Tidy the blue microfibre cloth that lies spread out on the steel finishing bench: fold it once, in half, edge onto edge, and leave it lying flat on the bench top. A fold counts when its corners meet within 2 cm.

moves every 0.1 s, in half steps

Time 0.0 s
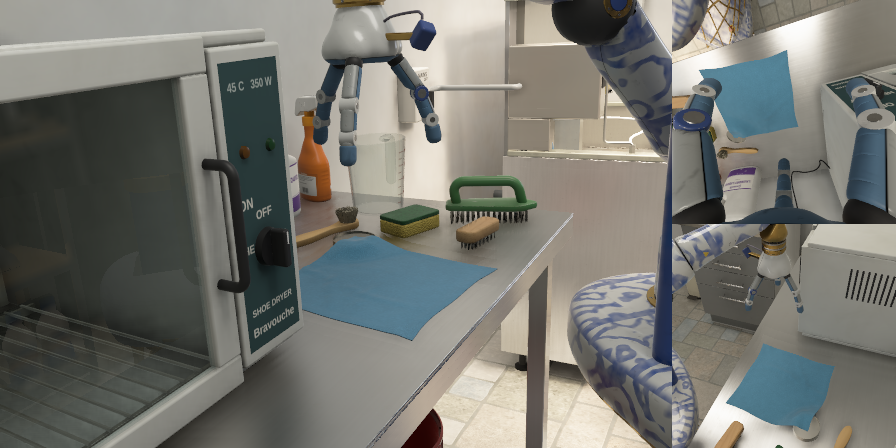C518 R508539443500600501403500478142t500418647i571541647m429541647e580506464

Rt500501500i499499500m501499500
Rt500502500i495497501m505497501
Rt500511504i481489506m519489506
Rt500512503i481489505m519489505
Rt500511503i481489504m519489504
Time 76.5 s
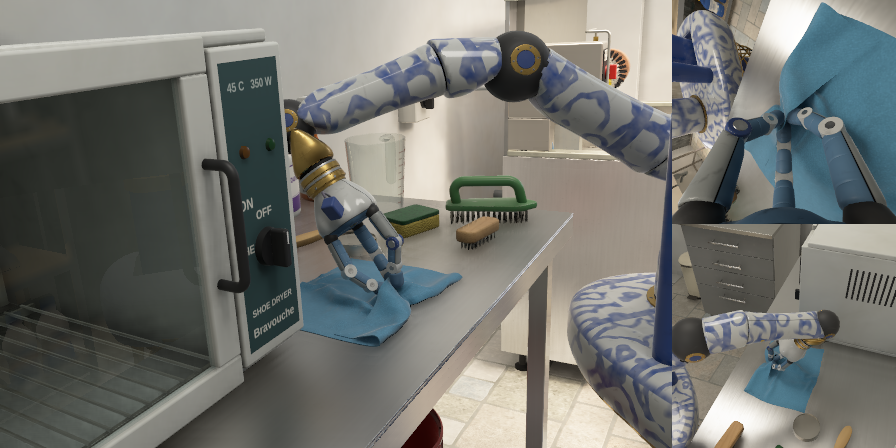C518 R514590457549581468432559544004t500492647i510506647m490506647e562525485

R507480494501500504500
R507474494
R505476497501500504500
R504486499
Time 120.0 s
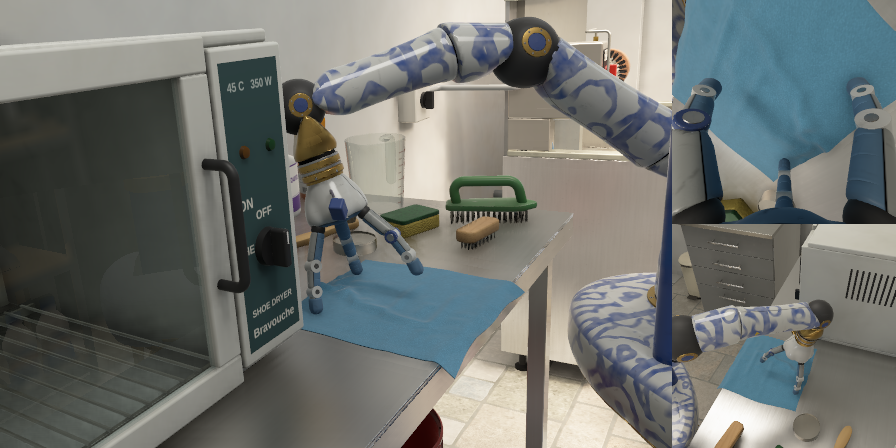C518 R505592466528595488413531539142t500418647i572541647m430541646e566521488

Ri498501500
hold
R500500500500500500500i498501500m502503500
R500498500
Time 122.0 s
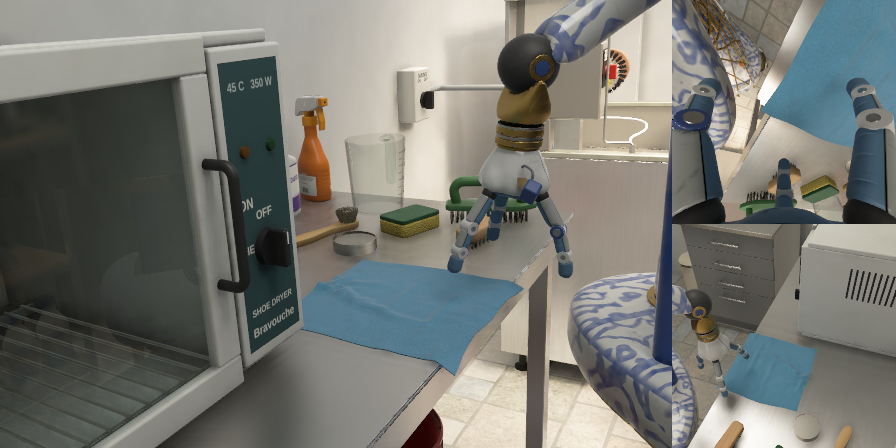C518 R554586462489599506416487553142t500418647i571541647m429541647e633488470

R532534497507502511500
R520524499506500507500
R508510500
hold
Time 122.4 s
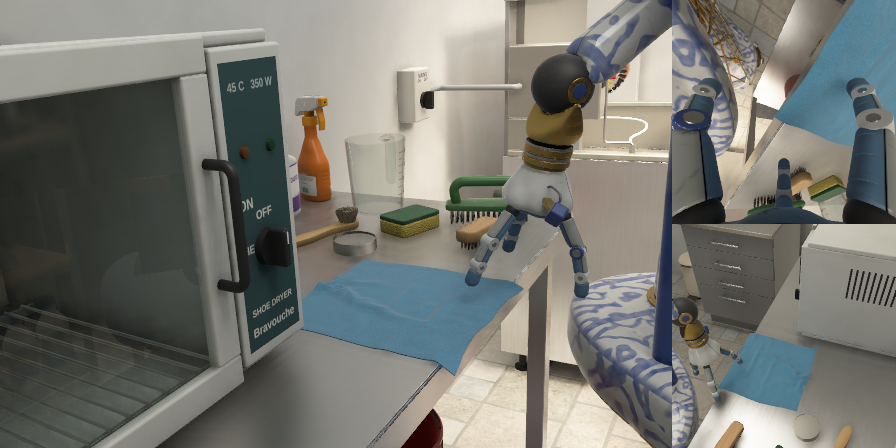C518 R559591462484598510417481553142t500418647i571541647m429541647e639488468

hold
R500500500t500502499i508505495m492505495
Rt500510503i513508492m487508492
Rt500528507
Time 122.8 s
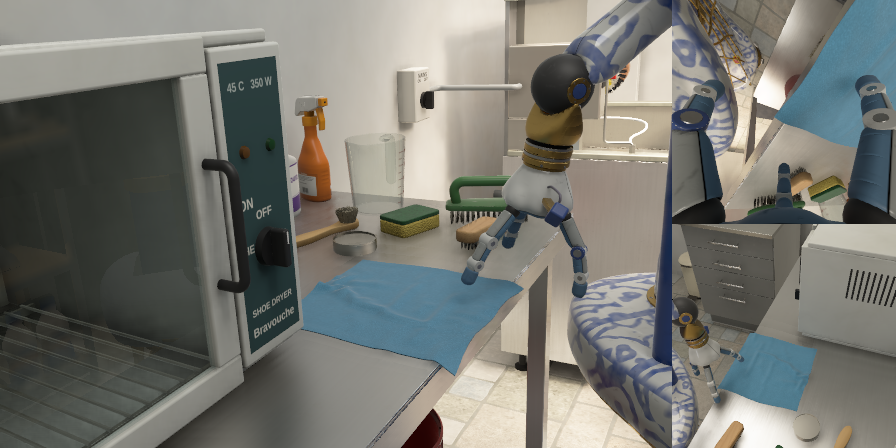C518 R559591462484598510417481553142t500424648i580546642m421546642e638488468

Rt500528506
Rt500528504
Rt500528500i501500499
Rt500528499
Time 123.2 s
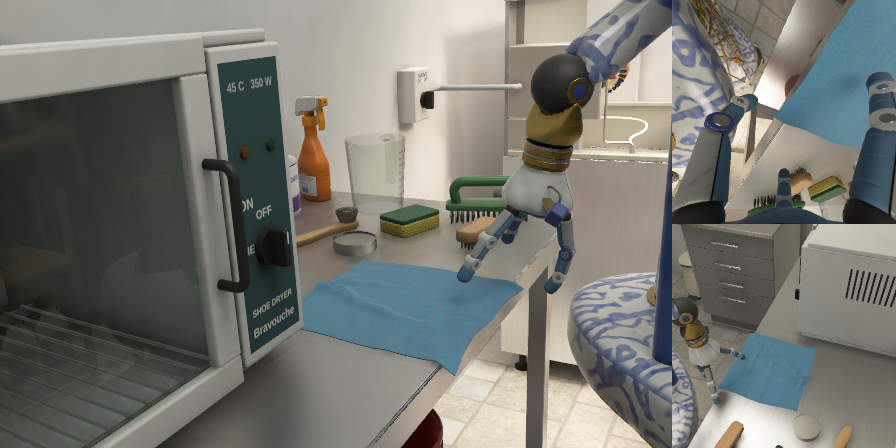C518 R559591462484598510417481553138t500462653i584548639m416549639e638488468

Rt500525497
Rt500517496
Rt500510496
Rt500507497
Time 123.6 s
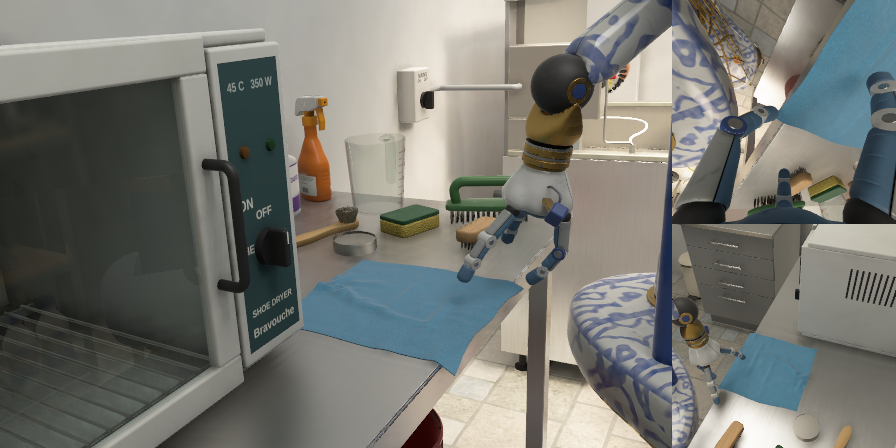C518 R559591462484598510417481553123t500484649i584548639m416549639e638488468

Rt500506496
Rt500505496
Rt500503498
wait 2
Rt500499500
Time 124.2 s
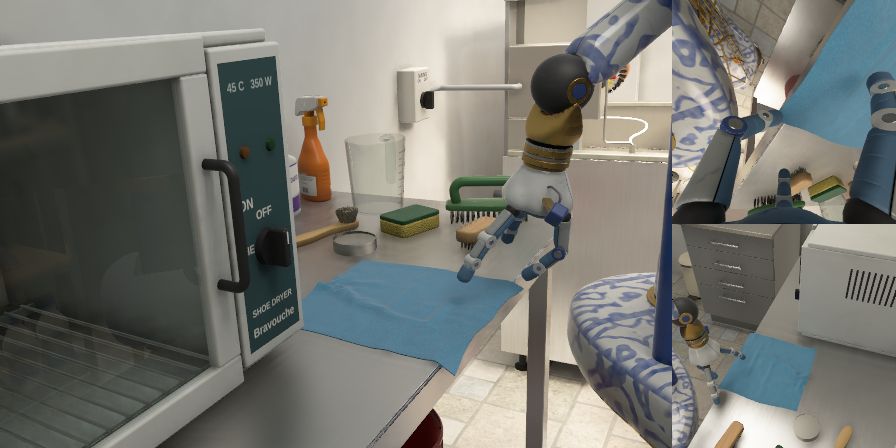C518 R559591462484598510417481553120t500489646i584548639m416549639e638488468

Rt500499500
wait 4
R501512496503502505500
R502524491507502513500
R505528493509500514500
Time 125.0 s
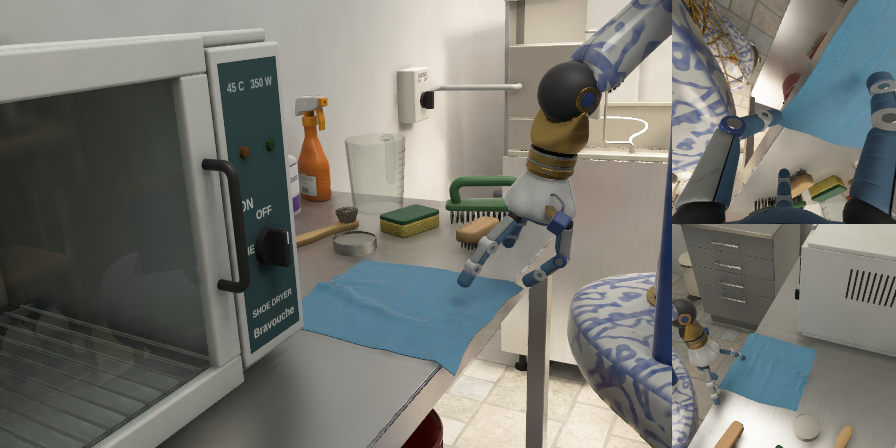C518 R559593461480597513419476553120t500489646i584548639m416549639e638488468

R503530497509500512500
R500530500507500511500
R497526503506500509500
R493516506503500505500e481498508
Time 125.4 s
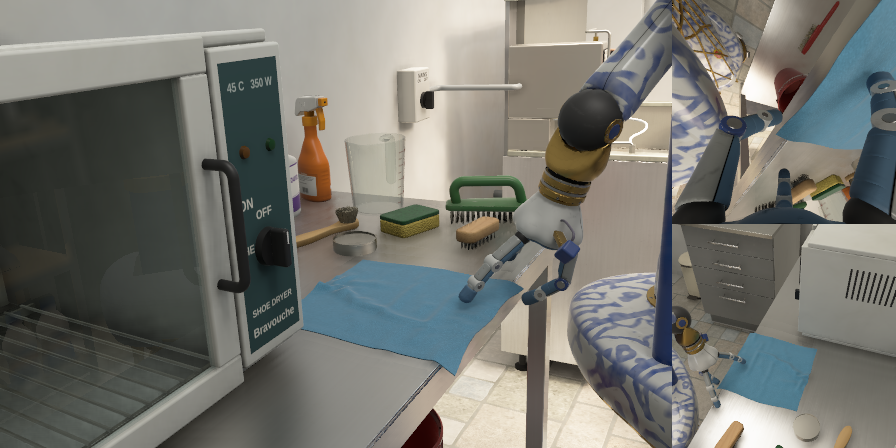C518 R559599461472594518421467551120t500489646i584548639m416549639e636488467

R488508509e481498515
R484500510e484498510
R486496509498500498500
R490492509497500495500
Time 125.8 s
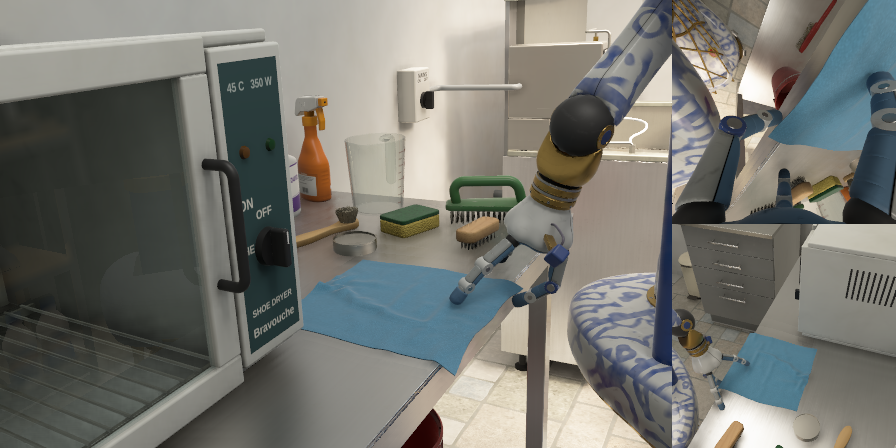C518 R556600463472594518421467551120t500489646i584548639m416549639e633488469

R493488506494500491500
R495486503493500489500
R498484500493500489500
R498484500496500493500
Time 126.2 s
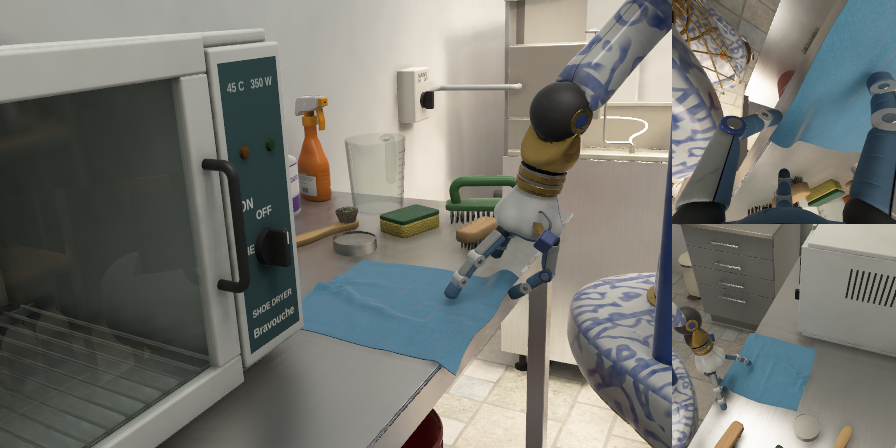C518 R555597464479597513419475553120t500489646i584548639m416549639e631488470

R497484503497500497500
R495486503497500497500
R495488503497500497500
R495490503
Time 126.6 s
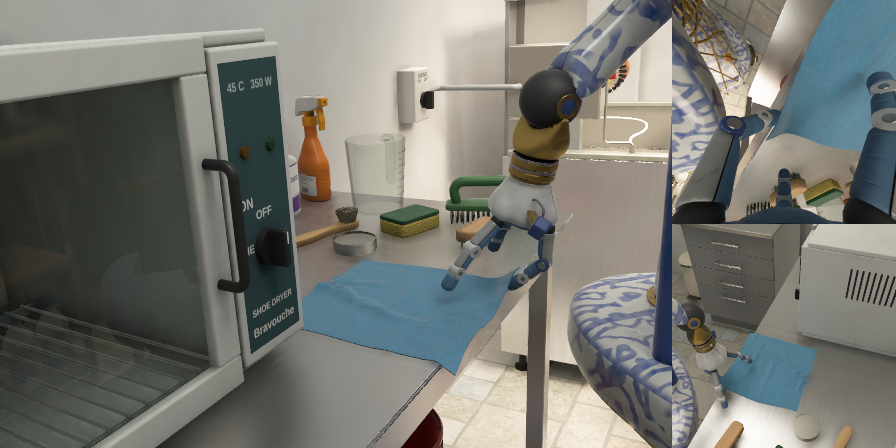C518 R554595464481598512418478553120t500489646i584548639m416549639e632488471

R497494505500500498500
hold
R498498500
hold
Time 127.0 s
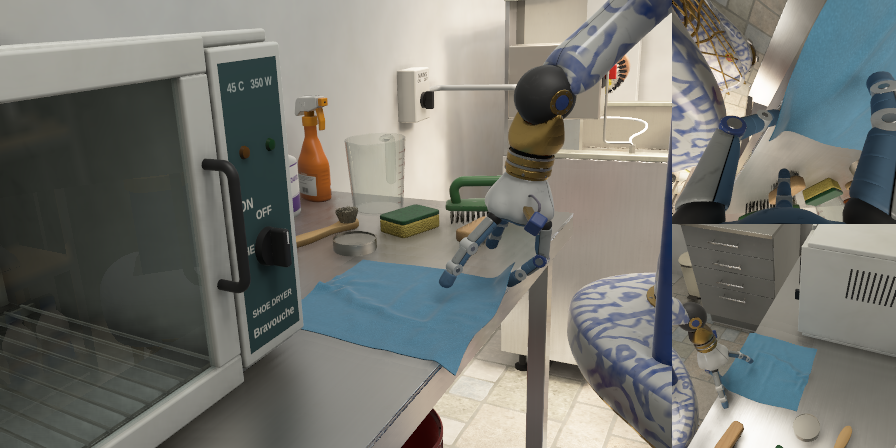C518 R553593465482598511418479553120t500489646i584548639m416549639e631488471

hold
hold
Ri494497504m505496503
Ri488493507m510494506
Ri482490509m518490509
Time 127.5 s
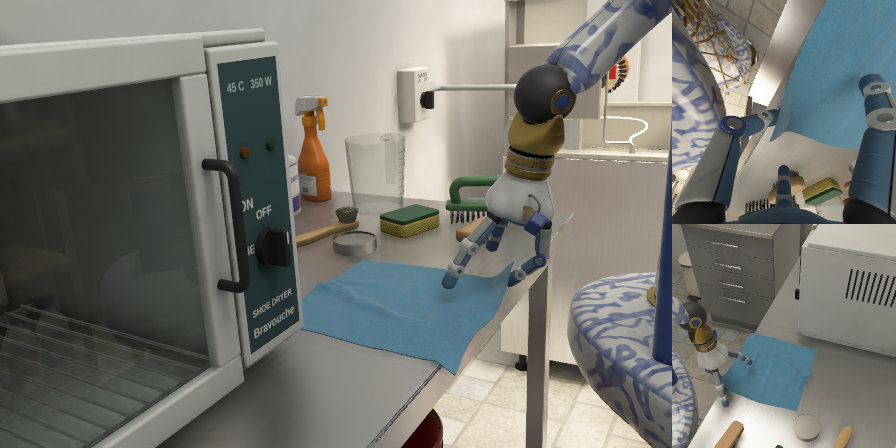C518 R553593465482598511418479553110t500489646i577544643m423545643e631488471

Ri482490508m518490508
Ri481489507m519489507
Rt500500501i481489505m519489505
Rt500499501i481489503m519489503
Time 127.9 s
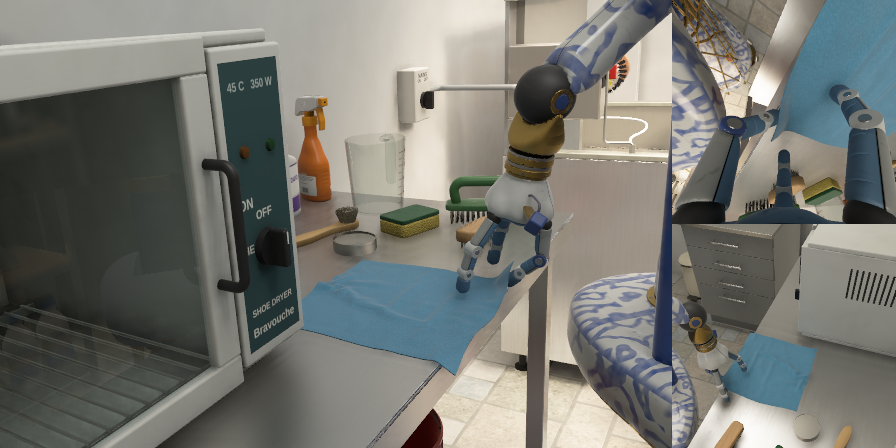C518 R553593465482598511418479553075t500489646i554531652m446532652e631488471

Ri481489502m519489502
Ri481489500m519489500
Ri481489498m519489498
Ri481489497m519489497
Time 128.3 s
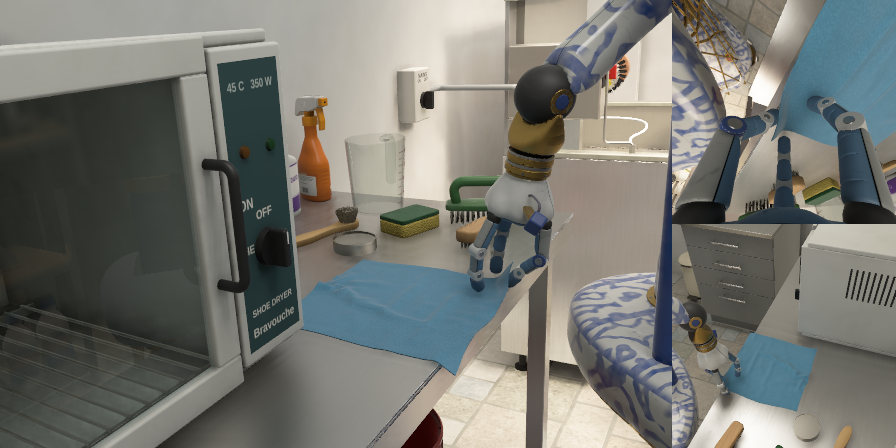C518 R553593465482598511418479553040t500488647i531518651m469518651e631488471

Ri482490496m518490496
Ri497498497m502499497
Ri489494497m511493497
hold
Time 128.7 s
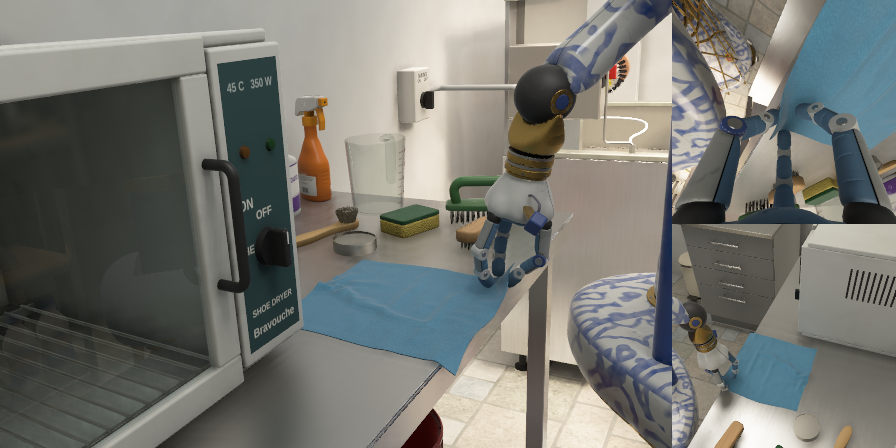C518 R553593465482598511418479553024t500488647i520512648m479512648e631488471

hold
hold
hold
hold
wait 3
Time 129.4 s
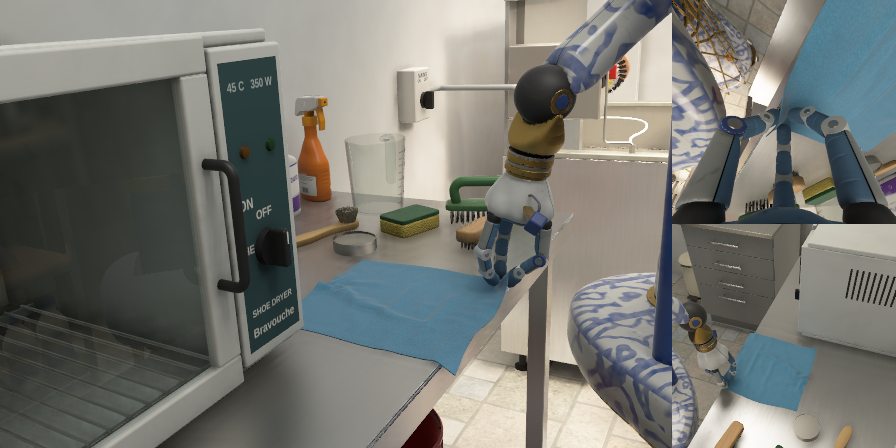C518 R553593465482598511418479553011t500488647i512507647m488507647e631488471

R498502502497500495500
R497506503494500491500
R497506503494500491500
R498502502496500491500
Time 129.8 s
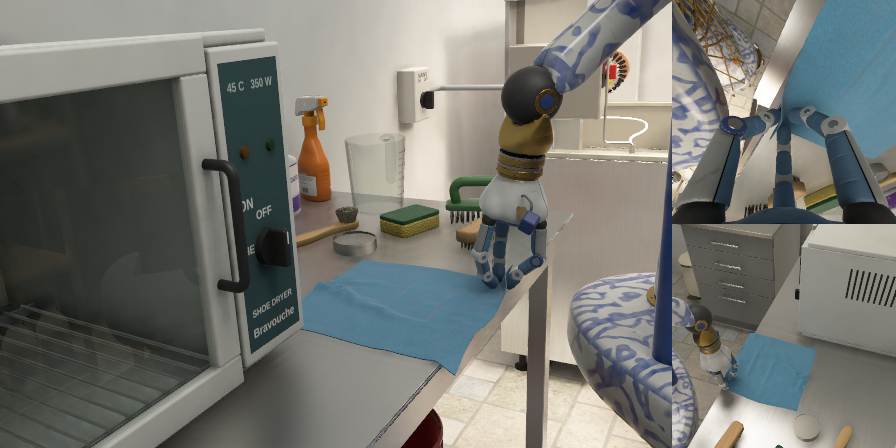C518 R553594465487599508417485554011t500488647i512507647m488507647e628488472

hold
hold
hold
Rt500506499i496498500m504498500
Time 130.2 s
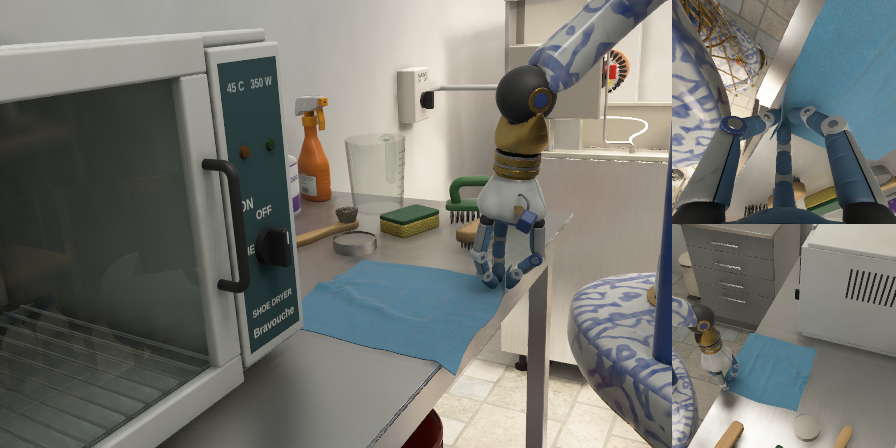C518 R553594465490599507417488554010t500488647i512507647m488507647e627488473

hold
hold
hold
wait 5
R495486503498500498500
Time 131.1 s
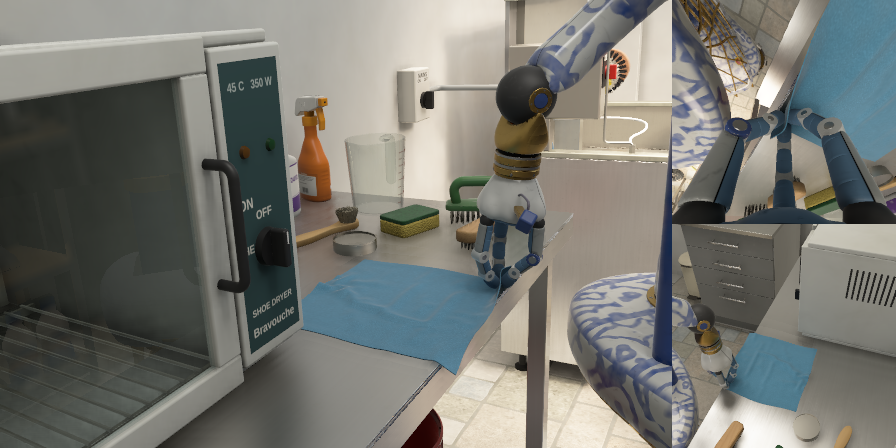C518 R553594465490599507417487554004t500492646i509506647m491506647e627488473

R489470507495502495500
R484462512494504493500
R481460515496504493500
R477460516494504493500
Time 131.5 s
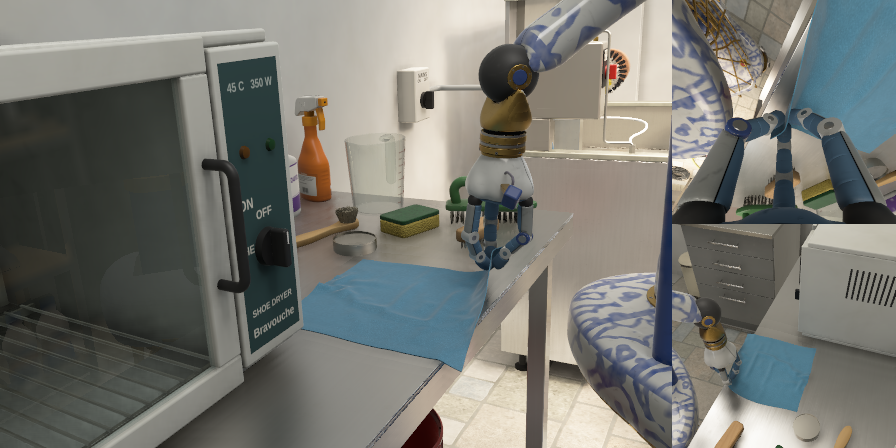C518 R550587467494600504417493556004t500493646i509506647m491506647e626488474

R475460518494504491500
R472458521493506489500
R468458522493506489500
R467460524491506488500
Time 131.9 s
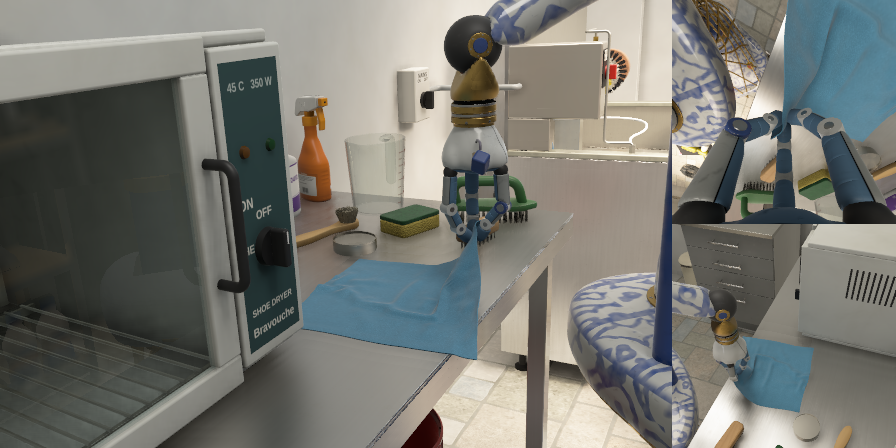C518 R544578472501600499419502559004t500493646i509506647m491506647e620488477

R465462525491508488500
R461464527491508486500
R460470530489508486500
R456476533489510486500
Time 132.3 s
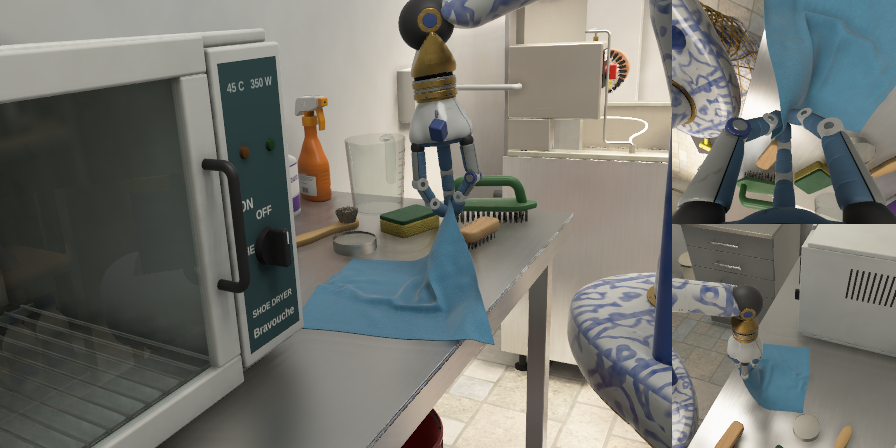C518 R536570477511599490424514563004t500493646i509506647m491506647e609491484

R454482533488510484500
R452492534486510485500
R452504534487510487500
R454512531487510487500
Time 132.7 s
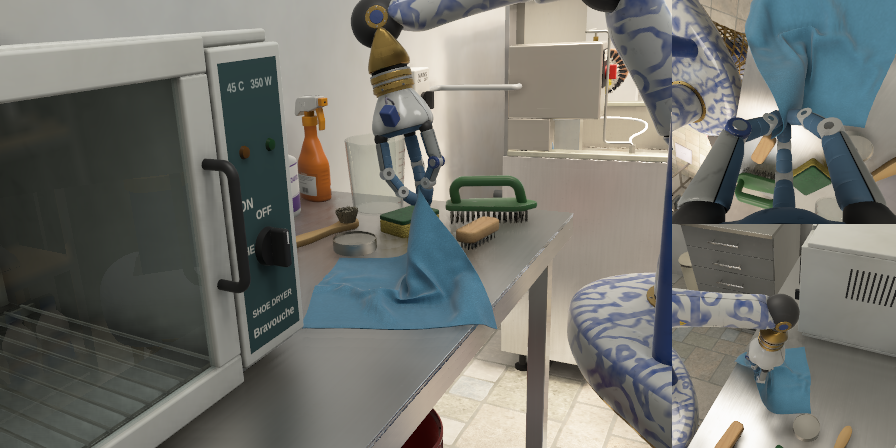C518 R527568484520596480431529567004t500493646i509506647m491506647e594498492

R457518528489508486500
R463524527489506488500
R468528524490506492500
R472530521492506494500
